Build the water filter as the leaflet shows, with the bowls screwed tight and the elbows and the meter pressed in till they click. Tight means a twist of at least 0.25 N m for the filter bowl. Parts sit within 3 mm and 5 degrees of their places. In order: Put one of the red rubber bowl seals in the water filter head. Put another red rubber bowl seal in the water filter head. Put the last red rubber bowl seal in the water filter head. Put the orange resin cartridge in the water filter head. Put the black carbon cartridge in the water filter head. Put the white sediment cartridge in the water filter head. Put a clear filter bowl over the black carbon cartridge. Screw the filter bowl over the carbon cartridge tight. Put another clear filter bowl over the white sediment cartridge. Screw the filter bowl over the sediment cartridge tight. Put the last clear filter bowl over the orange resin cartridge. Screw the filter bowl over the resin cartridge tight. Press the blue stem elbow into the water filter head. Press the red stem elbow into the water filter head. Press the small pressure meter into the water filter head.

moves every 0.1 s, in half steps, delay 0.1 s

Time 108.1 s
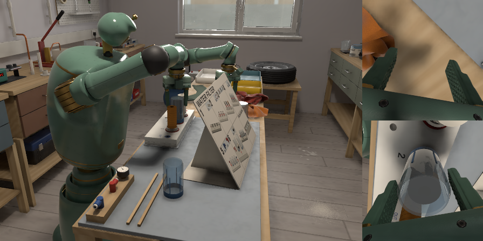C521 R495604557503600499588498547067e479542488 L554608603498600499404498472068e505567653

R500498500500382500500
R497498501500382500500
R497498501500392500485
R500500500500438500500
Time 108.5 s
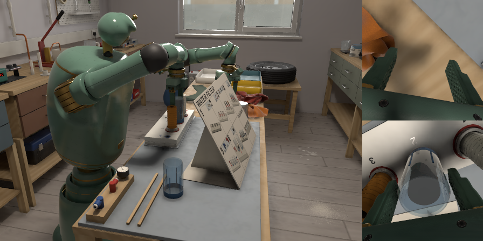C521 R496603558502600502521498598067e478540489 L554608603498600499404498472068e505567653

R500500500500480500500
hold
R498500499500512500500
R498500499500554500500
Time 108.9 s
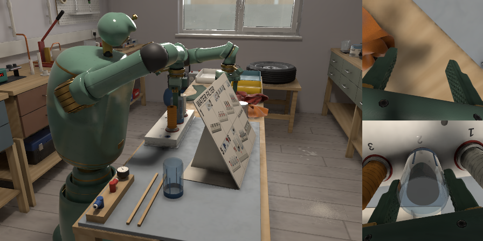C521 R496603558502600502513498599057e478540489 L554608603498600499404498472068e505567653

R498500499500596500500e506514497
R498500499500614500500
R498500499499618502500
R498500499500618500500
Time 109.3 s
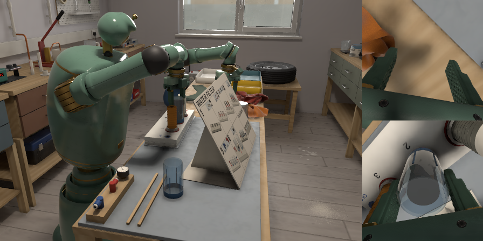C521 R496603558503600500574498567057e479542489 L554608603498600499404498472068e505567653

R497500496500618500500
R497500496500618500500
R497500496500618500500
R496500495500620500500
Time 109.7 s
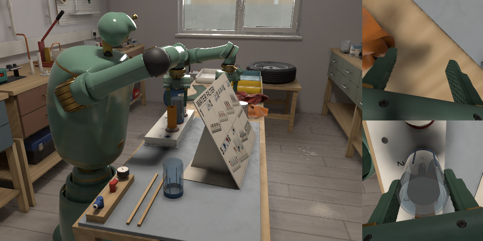C521 R495603558502600498599498485057e480543488 L554609603498600499404498472068e505567653

R495500497500618500500
R495500497500620500500
R495500497500618500500
R494500499500618500500
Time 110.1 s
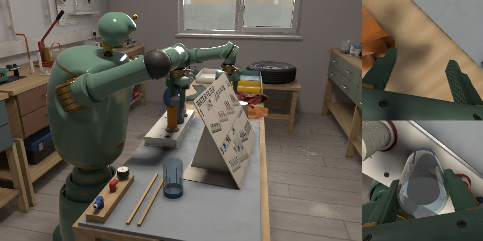C521 R495603559499600497540498408057e481546488 L554609603498600499404498472068e505567653

R494500499500618500500
R494500499499620502500
R494500499499620502500
R494500499500620500500
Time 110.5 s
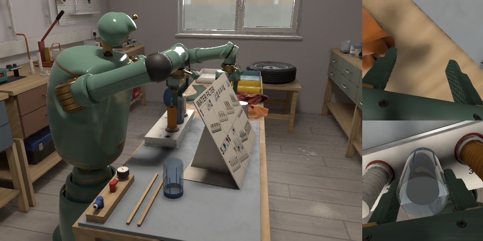C521 R495604559497600498464498407057e481547488 L554608603498600499404498473068e505567653

R493500501500618500500
R493500501500616500500e508524502
R495500502502618501500
R495500502502618501500
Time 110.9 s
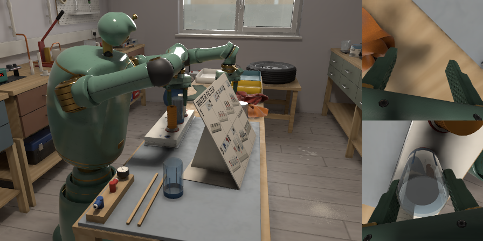C521 R496604560497600501402498480057e483552487 L554609603498600499404498472068e505567653

R496500500500608500500
R496500500500564500500
hold
hold
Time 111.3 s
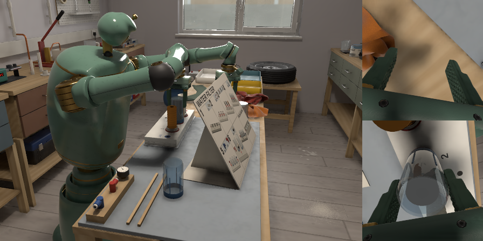C521 R497604559498600502405498530057e483555487 L554608603498600499404498472068e505567653

R497500501502500501515
R497500501502500501510
R497500501500500500500
hold
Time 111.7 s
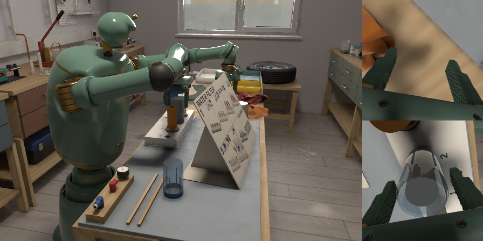C521 R496604559498600503405497530067e483555487 L554608603498600499404498472068e505567653

hold
R498498499500470500500
R498498499500424500500
R497498501500394500500
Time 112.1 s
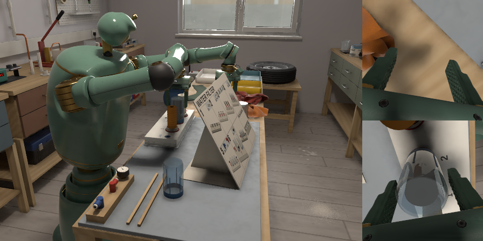C521 R496604559498600502401497514067e483555487 L554608603498600499404498472068e505567653

R499498502500386500500
R500498500500386500500
R500500500500386500500
R498500499502386501500
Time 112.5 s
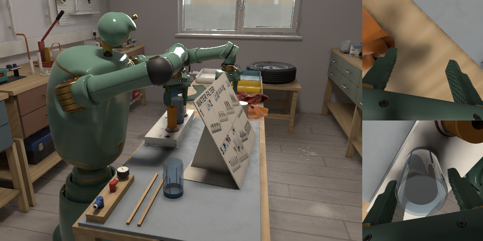C521 R495604560497600499432497427067e482549488 L554608603498600499404498472068e505567653

R498498499502386501500
R500498500501384498500
R500500500501386498500
R499500502500386500500
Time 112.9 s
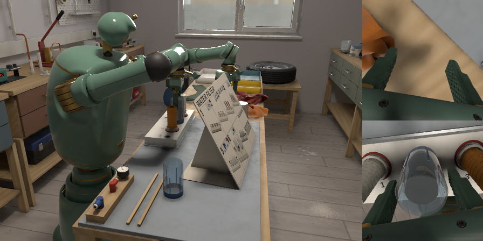C521 R495604559498600498501498400067e481547488 L554608603498600499404498472068e505567653

R497498501500386500500
R498498499500386500500
R498498499500384500500
R499500502502384501500
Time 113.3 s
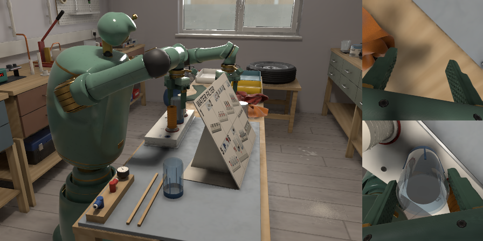C521 R494604558500600496577498436067e480544488 L554608603498600499404498472068e505567653

R499500502502386501500
R498498499501386498500
R498498499501386498500
R498498499500386500500
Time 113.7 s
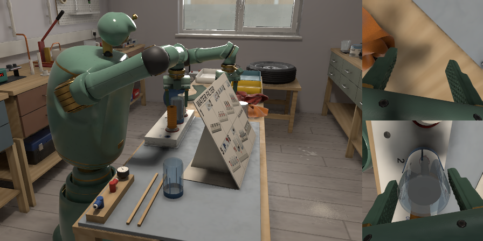C521 R495604557503600499598497517067e479542488 L554608603498600499404498472068e505567653

R500500500500386500500
R500500500500386500500
R497498501500386500485
R497498501500414500500
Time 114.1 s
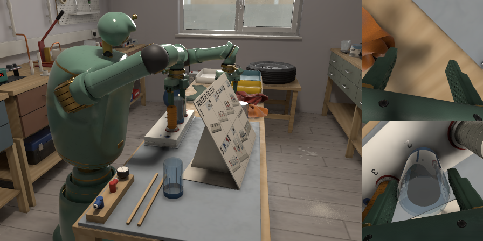C521 R496604557503600501551497586067e479541488 L554608603498600499404498472068e505567653

R497498501500462500500
hold
hold
R497498501499530502500e503506499
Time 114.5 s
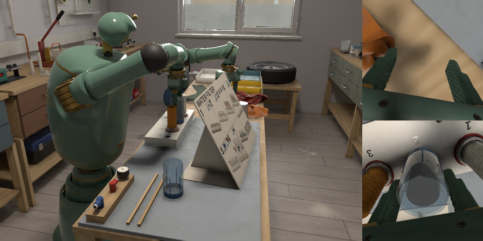C521 R497604558502600502525497597057e478540489 L554609603498600499404498472068e505567653

R497498501499572502500
R498498499499600502500
R498500499499606502500
R498500499499608502500
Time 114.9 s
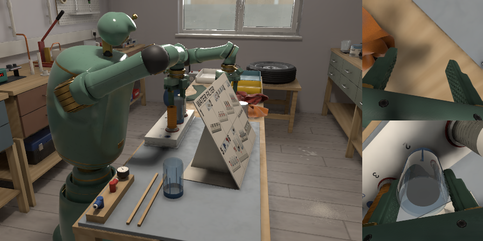C521 R496604558503600501572497569057e479541489 L554608603498600499404498472068e505567653

R498500499499608502500
R496500498499608502500
R496500498499608502500
R496500498499608502500e505514496
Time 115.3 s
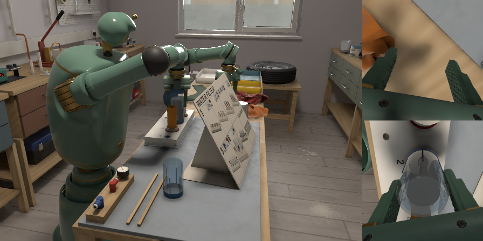C521 R495604558502600498599497484057e479543488 L554609603498600499404498472068e505567653

R497500496499606502500
R495500497499608502500
R495500497500608500500
R496500498500608500500
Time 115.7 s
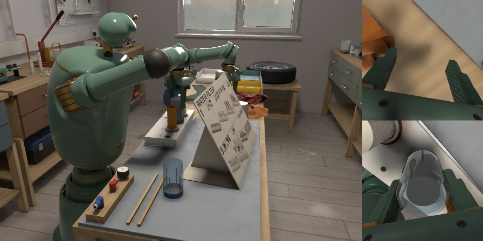C521 R495604558500600497565498424057e480545488 L554608603498600499404498472068e505567653

R496500498500608500500
R496500498500606500500
R496500498500606500500
R496500500500608500500
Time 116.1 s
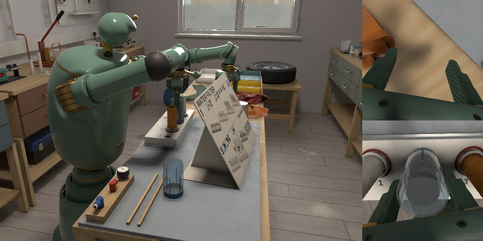C521 R495604559498600498479498402057e481547488 L554608603498600499404498472068e505567653

R496500500500608500500
R496500500500608500500e507522499
R496498500500606500500
R495498502502594501500
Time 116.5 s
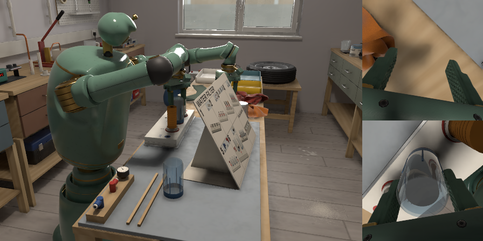C521 R496604560497600500414497448057e482551487 L554609603498600499404498472068e505567653

R495498502502572501500
R495498502500554500500
R496498500500542500500
R496498500500528500500
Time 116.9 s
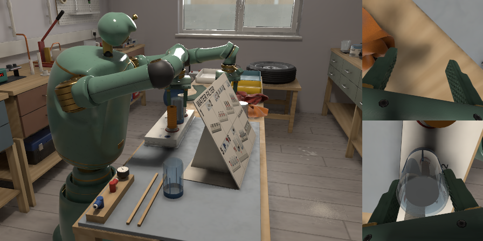C521 R496604560497600502400498490057e483553487 L554609603498600499404498472068e505567653

hold
hold
R497498501500500500500
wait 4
R497498501500500500514
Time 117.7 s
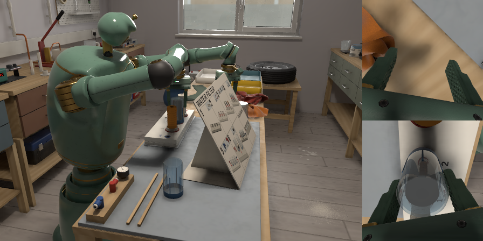C521 R496604559498600502400498495057e483553487 L554608603498600499404498472068e505567653

R497498501500500500510
hold
hold
hold
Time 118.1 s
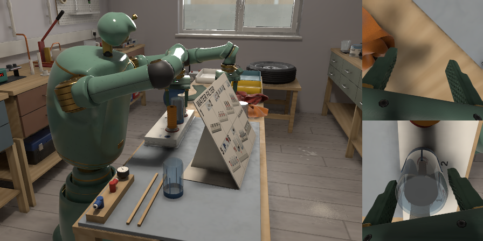C521 R496604560497600502400498495067e483553487 L554608603498600499404498472068e505567653

hold
R498480499500502500500 L510488485500500500512
R498460499 L526478469
R500446496 L538474452
R503438490 L542476441499500497500
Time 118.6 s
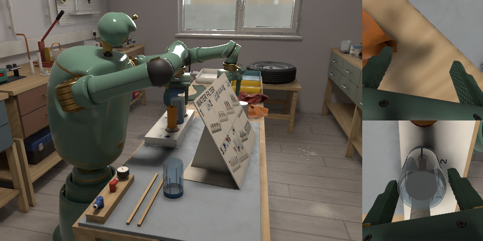C521 R496599559497600502400498496067e481549487 L558606598498600499404497472080e508565645

R518428476 L535488444
R529424459 L521502457
R539432446 L508506477
R542442445
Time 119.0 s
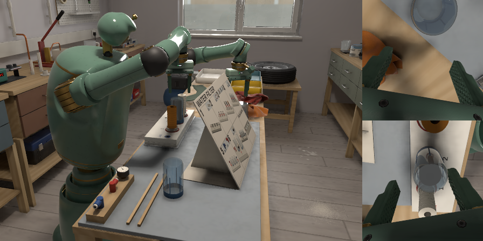C521 R501583553497600502400497496067e477539483 L564604588498600499404498473080e512564634

R533456457
R522470469 L500498500500498500500
R510484482 L500498500
hold
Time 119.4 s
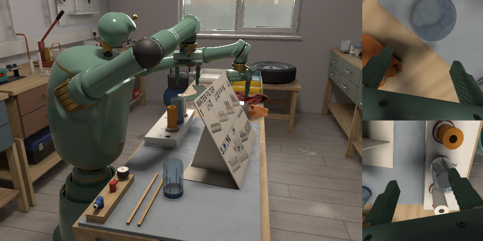C521 R507575545497600502400497496067e474535481 L564604587499600498404498472080e512564634

hold
hold
hold
L502516483
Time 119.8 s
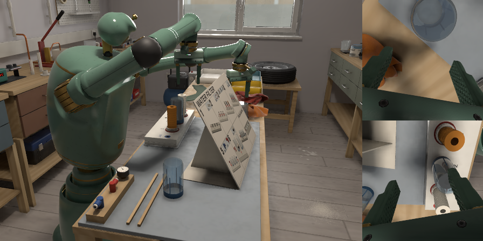C521 R508575544497600502400497496067e474535480 L565604587499600498404498472080e512564634

L506532464
L511540451
L511540451
L509534459
